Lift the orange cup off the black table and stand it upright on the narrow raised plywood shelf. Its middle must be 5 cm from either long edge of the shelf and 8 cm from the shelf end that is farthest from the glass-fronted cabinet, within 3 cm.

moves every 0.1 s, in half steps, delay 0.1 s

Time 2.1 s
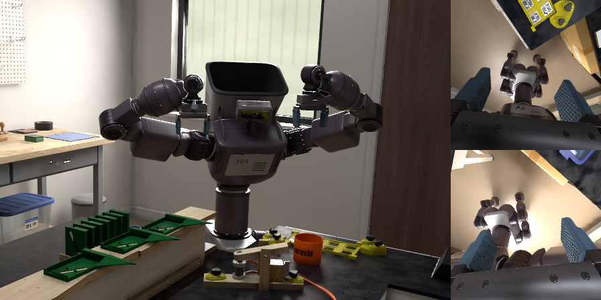C510 R473575738501600500404500471094e397571749 L579563728500600500404500472094e643557769

hold
R510504491e509500488
R527510476500502500493e522506466
R547516458500504500500e541510439
R560520446500506500488e555518425
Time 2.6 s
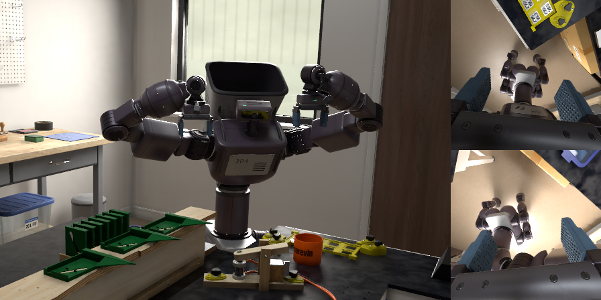C510 R477577735500600500404500472092e400572745 L579563728500600500404500472094e643557769

R572524438500506500500e564514424
R578526432500506500495e564502435
R582528429500506500500e562490447
R582528429499506497496e559480459
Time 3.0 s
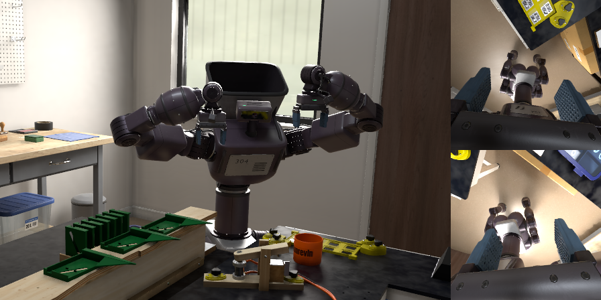C510 R493582721500600500403500477077e413574730 L579563728500600500404500472094e643557769

R580528428499506497500e560478463
R580526428498506499495e567482462
R581528427498508499500e573498458
R583530427498508499495e575494463
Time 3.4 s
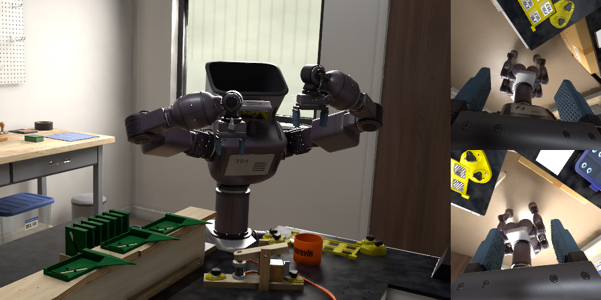C510 R510588706499600500402500481068e427570721 L579563728500600500404500472094e643557769

R583528427499506497500e578494466
R580524428499506497495
R581528427500506500500
R581532425500508500497
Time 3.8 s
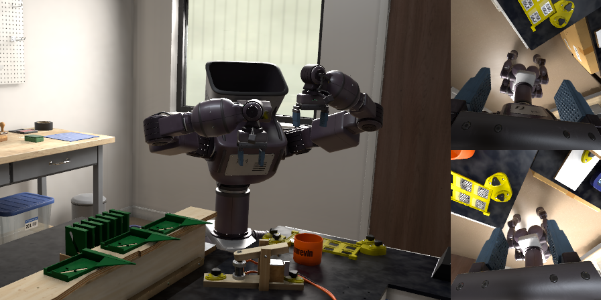C510 R526593693500600500401500486058e444570713 L579563728500600500404500472094e643557769

R580536428499508497500
R577542431499506497500
R573554436498506499500
R569566439498506499500e579524490
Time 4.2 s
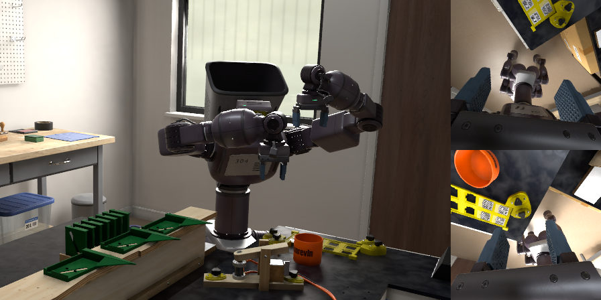C510 R545602676500600501400500491055e464574708 L579563728500600500404500472094e643557769

R561578444498506499500
R551584452499508497500
R541586460
R531582469
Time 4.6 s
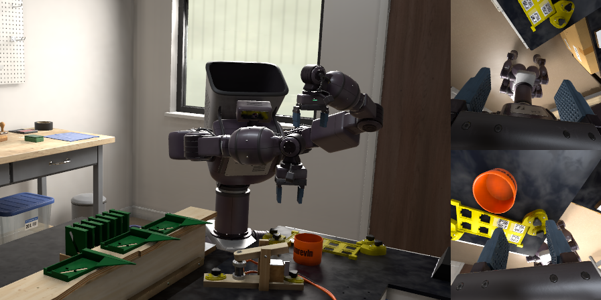C510 R558619666500600501400500497055e480581707 L579563728500600500404500472094e643557769

R521570478
R514552486
R507532492
hold
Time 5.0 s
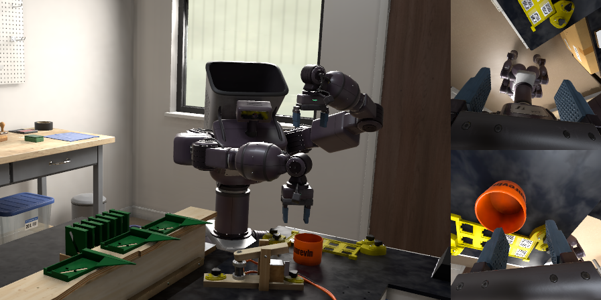C510 R562632662500600500400500497055e488589707 L579563728500600500404500472094e643557769

hold
R500504500
R500522500
R500542500
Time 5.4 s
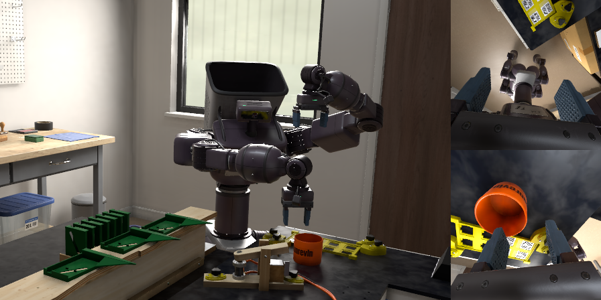C510 R563633661500600500400500497055e488590707 L579563728500600500404500472094e643557769

R498556499
R498558499
R500552500
R500544500
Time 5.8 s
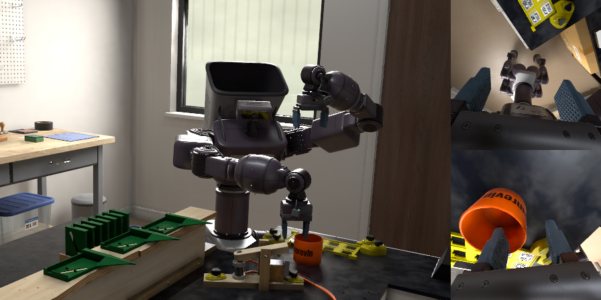C510 R562645661500600500400500497055e488595707 L579563728500600500404500472094e643557769

R498534499
R498524499
R500510500
hold
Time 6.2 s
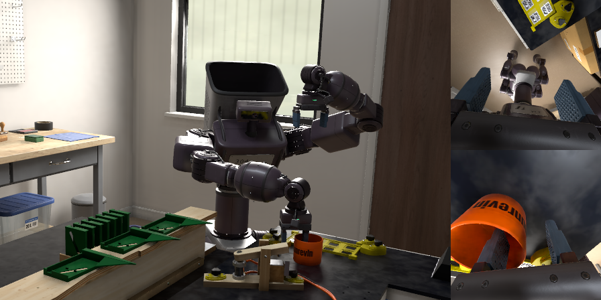C510 R562652661500600500400500497055e488599707 L579563728500600500404500472094e643557769

R500500500499502502460
R500502500499502502460
R500500500500500500460
hold
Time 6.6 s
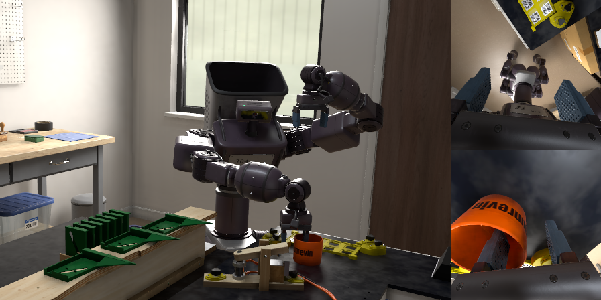C510 R562652661499600500400499497051e488599707 L579563728500600500404500472094e643557769

R500498500500500500460
R500500500500500500471
hold
hold
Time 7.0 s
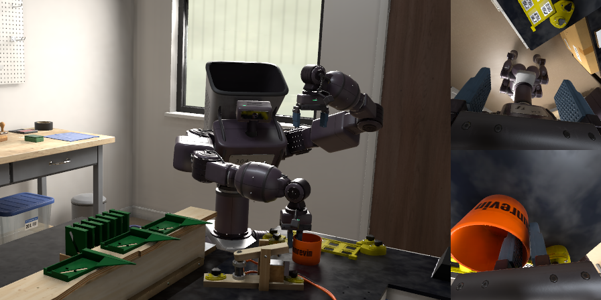C510 R562652661500600500400500497009e488599707 L579563728500600500404500472094e643557769

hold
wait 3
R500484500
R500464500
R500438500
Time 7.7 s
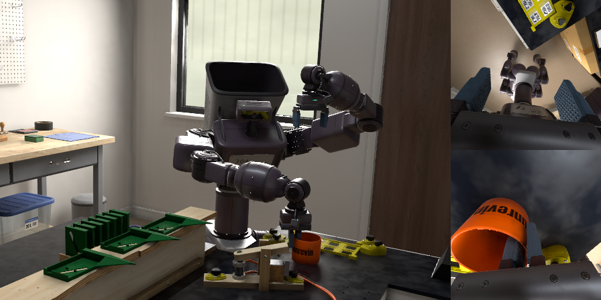C510 R562651661500600500400500497008e488599707 L579563727500600500404500472094e643557769

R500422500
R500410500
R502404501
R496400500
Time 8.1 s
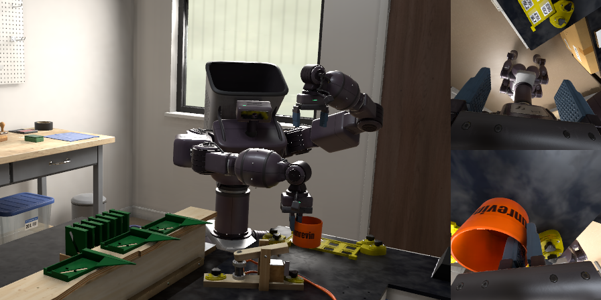C510 R562635661500600500400500497008e488591707 L579563728500600500404500472094e643557769

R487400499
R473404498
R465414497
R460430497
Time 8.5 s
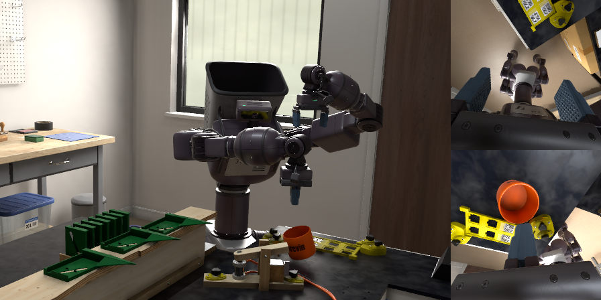C510 R559614661500600500400500497000e487580708 L579563728500600500404500472094e643557769

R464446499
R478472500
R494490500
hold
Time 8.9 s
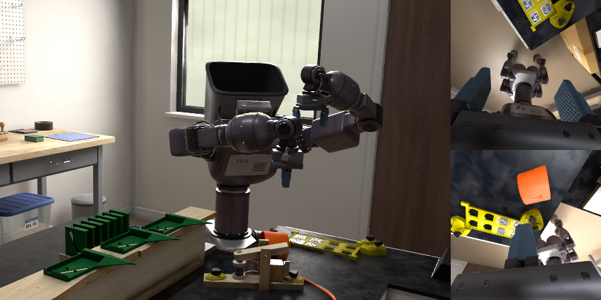C510 R552602661500600500400500497000e482575708 L579563728500600500404500472094e643557769

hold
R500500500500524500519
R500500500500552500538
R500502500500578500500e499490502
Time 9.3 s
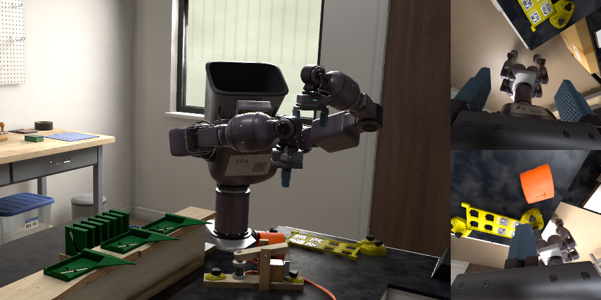C510 R552602661500600500400500504000e482575708 L579563728500600500404500472094e643557769

R500502500500596500540
R500498500500604500540
R500500500502606501540
R500500500502606501540
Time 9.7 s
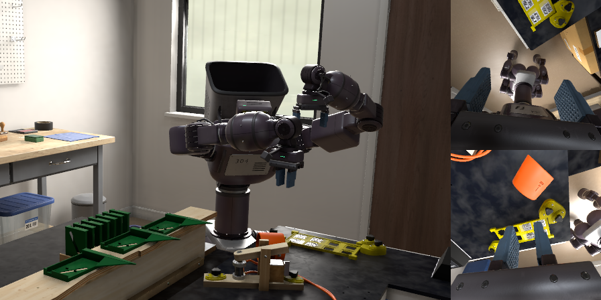C510 R552602661500600500424500565032e481573708 L579563728500600500404500472094e643557769

R500500500502606501540
R500498500500608500533
R500500500499608502500
R500502500499606502500
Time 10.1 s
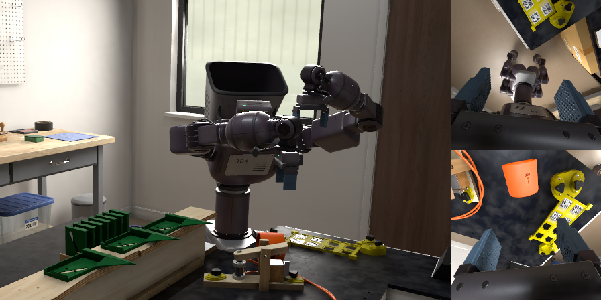C510 R552602661500600501494499600090e482573709 L579563728500600500404500472094e643557769

R500500500500606500500
R500498500500606500500
R499498502500606500500
R500502500502606501500
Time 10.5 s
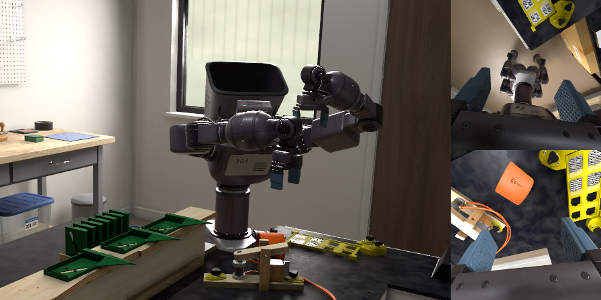C510 R552602661500600500559500581094e482572709 L579563727500600500404500472094e643557769

R500502500502606501500e499490502
R500502500500606500500
R500498500500604500500
R500498500500596500500
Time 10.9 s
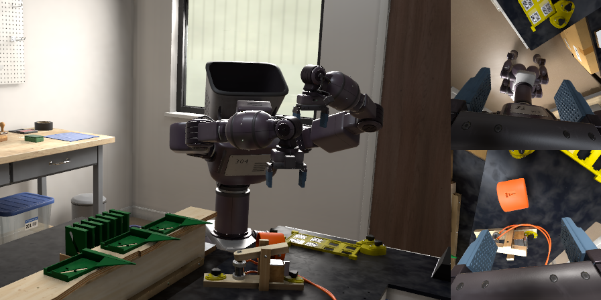C510 R552602661500600500600500504094e481570709 L579563727500600500404500472094e643557769

R500502500502582501500
R492520499503560499500
R481536499504542495500
R473546498505534493500
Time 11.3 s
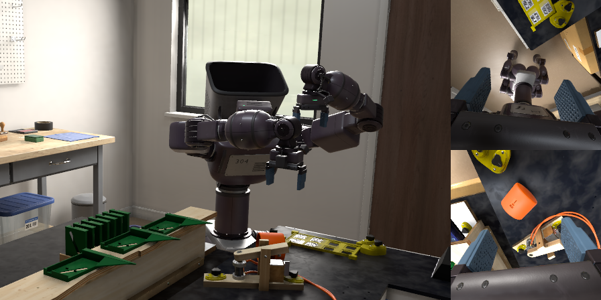C510 R552603661501600501585500447094e480570709 L579563728500600500404500472094e643557769

R473546498505532493500
R475548499505534493500
R475550499505534493500
R475552497505534493500
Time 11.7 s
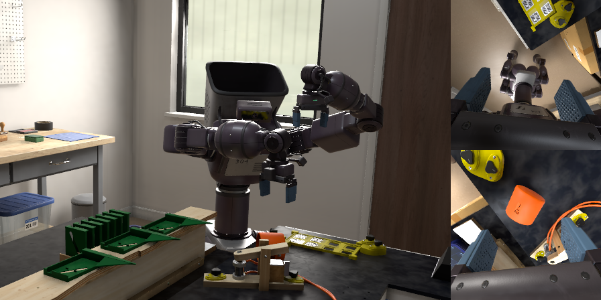C510 R546613660507600503568498427094e471575707 L579563728500600500404500472094e643557769

R479552498505534493500
R482550497505534493500
R484552498505534493500
R487554499505534493500
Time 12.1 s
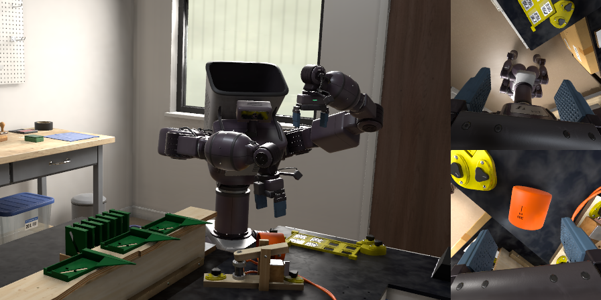C510 R541625660512599504547498412094e464581707 L579563728500600500404500472094e643557769

R492554499505534493500
R494550498505532493500
R497546501502528494500
R500536500501520496500e493510502
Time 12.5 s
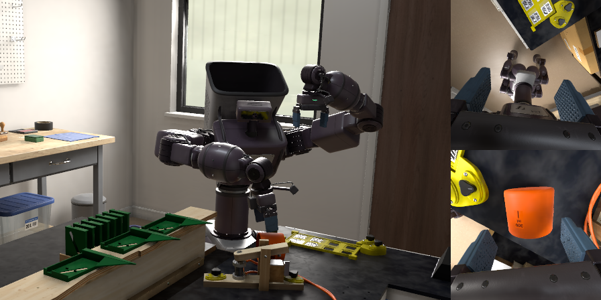C510 R539635659518598504526499403094e459586707 L579563728500600500404500472094e643557769

R500528500501512496500e497506501
R500514500
hold
hold
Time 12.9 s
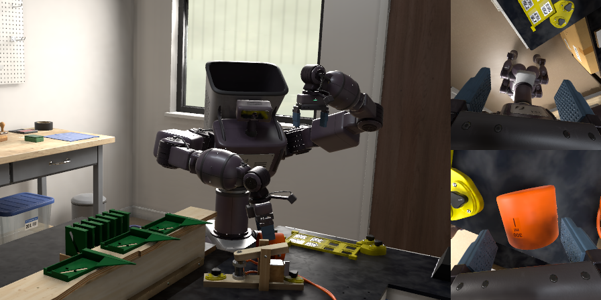C510 R539642659521598502513499401094e458588707 L579563728500600500404500472094e643557770

hold
R501508496
R503520493502498501500
R506532491
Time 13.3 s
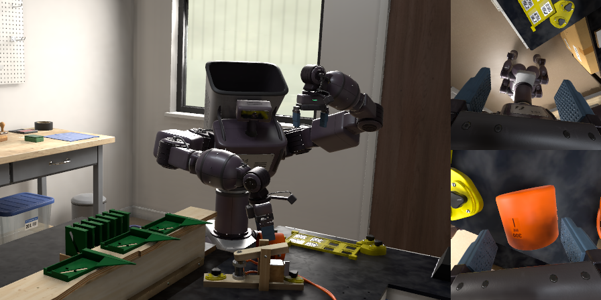C510 R539643659521598502513499401094e458589707 L579563728500600500404500472094e643557769

R505536493
R501532496
R500526500
R500524500
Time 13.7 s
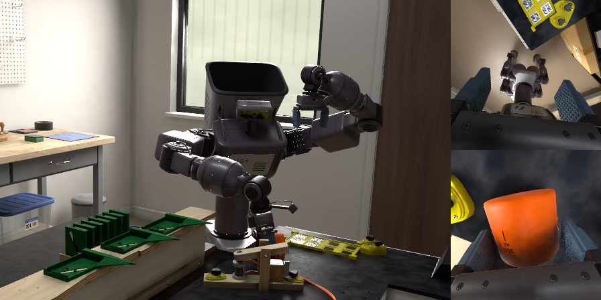C510 R540650657521598503514500401094e460593706 L579563727500600500404500472094e643557769

R500522500
R500514500
R500508500
R500504500
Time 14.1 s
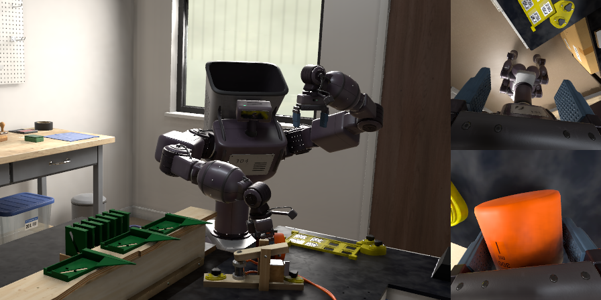C510 R540654657521598503514501401094e461595706 L579563727500600500404500472094e643557769

hold
hold
hold
hold
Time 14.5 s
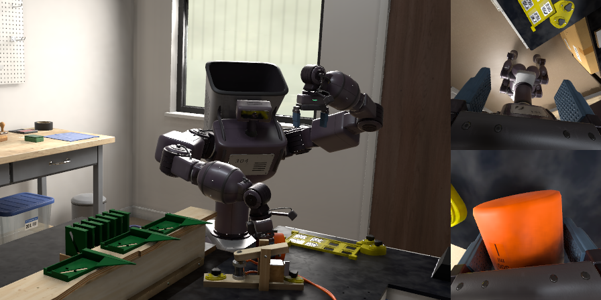C510 R540655657521598503514500401094e461595706 L579563728500600500404500472094e643557769

R500500500500500500460
R500500500500500500460
R500502500500500500460
hold
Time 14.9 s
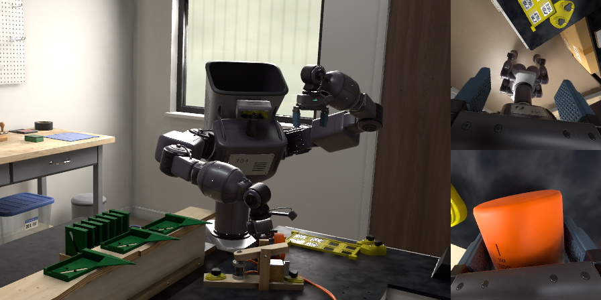C510 R540655657521598503514500401093e461595706 L579563728500600500404500472094e643557769

R500500500499500502490
R500500500499500502490
R500500500500500500490
hold
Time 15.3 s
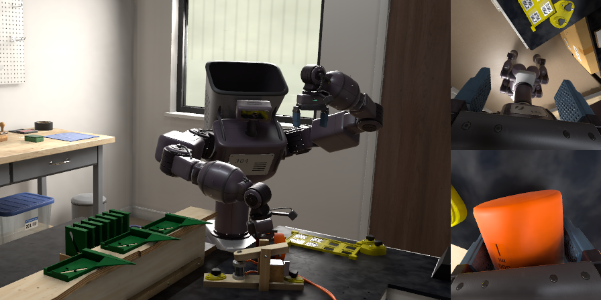C510 R540655658520598503514500401089e461595706 L579563728500600500404500472094e643557769

hold
hold
hold
R500484500
R498466499499498502500
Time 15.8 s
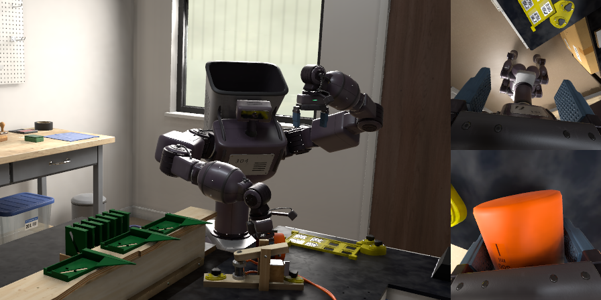C510 R540655658520598503514500401089e461595706 L579563728500600500404500472094e643557769

R498444499494494509500
R496430499488490519500
R495420496484488524500
R493416497481486527500
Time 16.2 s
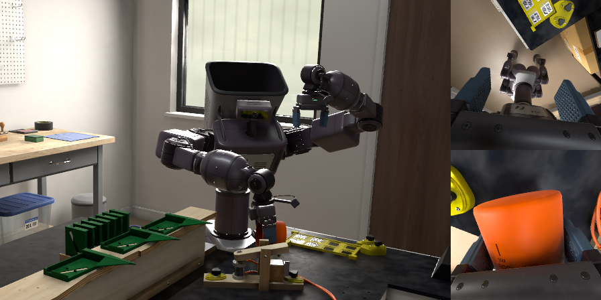C510 R539642657511599498519496402089e462588707 L579563728500600500404500472094e643556769

R488414497481484527500
R484414498481484527500
R478426496484486524500
R480440496487490521500e503456510
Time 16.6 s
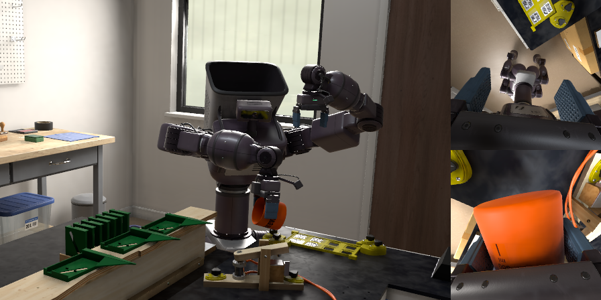C510 R536623656493598484532487406089e464576708 L579563728500600500404500472094e643557769

R487466499493494512500
hold
R498500499
hold
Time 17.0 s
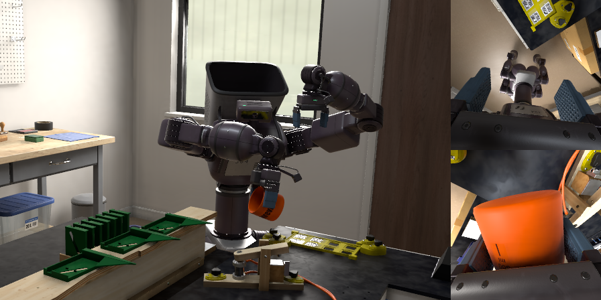C510 R534617656487597479536485408089e464571709 L579563728500600500404500472094e643557769

R498498499497500501500
R486486499493496508500
R468472498490490515500
R456460498485486522500
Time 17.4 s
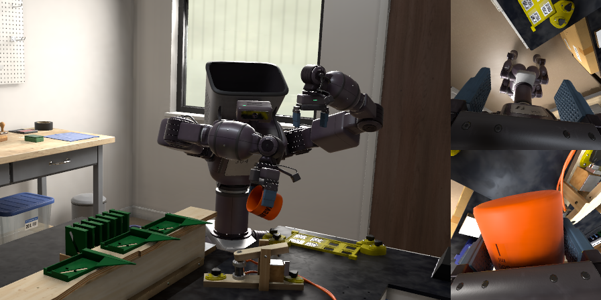C510 R532615656483595475539483409089e464570709 L579563727500600500404500472094e643557769

R451458498481484527500
R448460496480484529500
R444464495480484529500
R439468495480484529500
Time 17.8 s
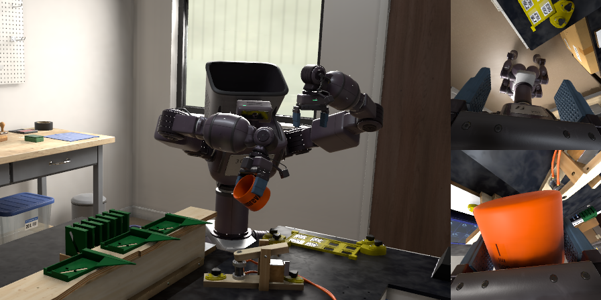C510 R521607655469586459553480418089e458564712 L579563728500600500404500472094e643557769

R437472497480484529500e460476519
R436478498480484529500e458482518
R434484498480484529500e454488518
R432494497483486528500e450496519
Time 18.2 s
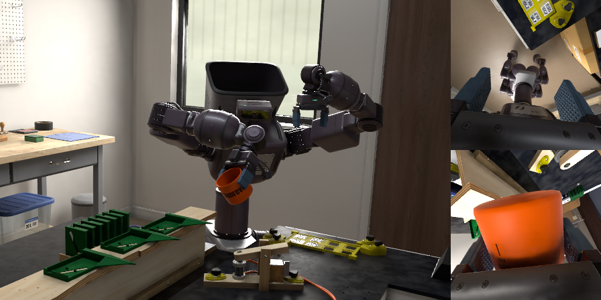C510 R507601654458571443567481428089e449559716 L579563728500600500404500472094e643557769

R435496496481486527500e451494521
R436494498480484529500
R436494498480484529500
R435500496481484527500
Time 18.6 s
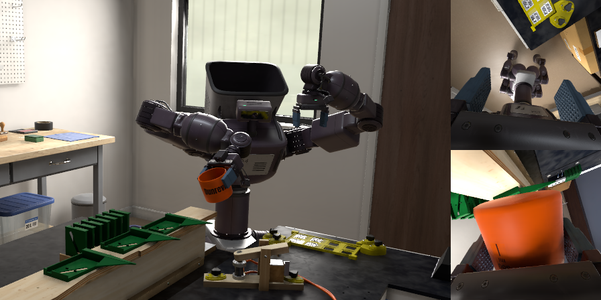C510 R493599653453551428578486439089e438558720 L579563728500600500404500472094e643557769

R437504497481484527500
R445514498480484529500
R457526500481484527500
R475538499486488520500e483514504
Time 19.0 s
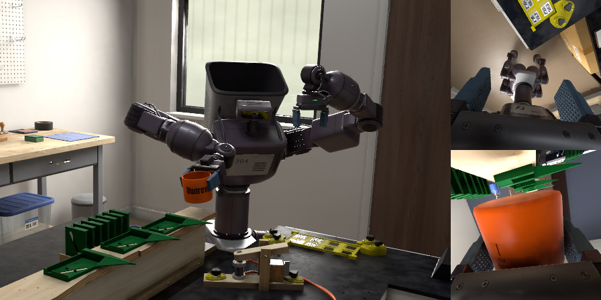C510 R481601652454530417587495450089e427561725 L579563728500600500404500472094e643557769

R488540497490494513500e500510496
R498532499
R499526502499500502500
R499522502
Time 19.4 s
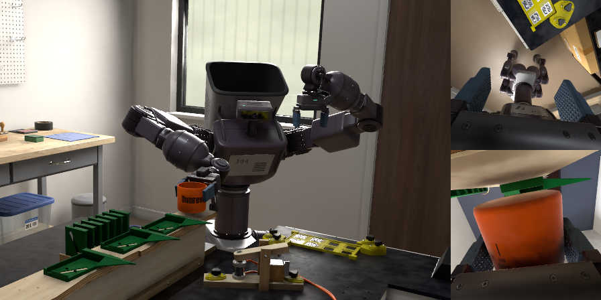C510 R478609652455521413589500454089e425564724 L579563728500600500404500472094e643557769

R501520498
R503514499
R500506500
R499502502
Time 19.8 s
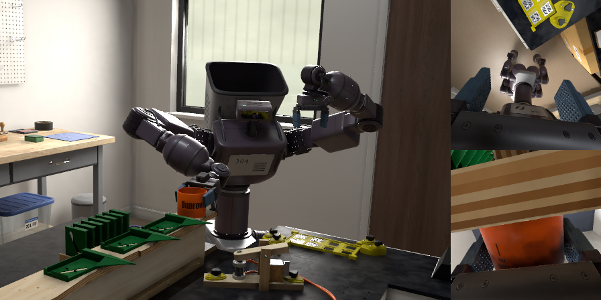C510 R478613652455521413589500454089e426566723 L579563727500600500404500472094e643557769

hold
hold
hold
R500500500500500500514
hold
